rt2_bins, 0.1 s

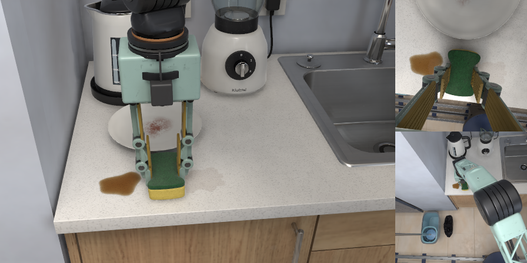R 880 392 30, 0 -1 -100, 0 -100 1, 44. Camera 265 406 530, 82 -10 -56, -11 -99 1

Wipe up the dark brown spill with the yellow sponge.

0 129 129 128 128 128 128 195
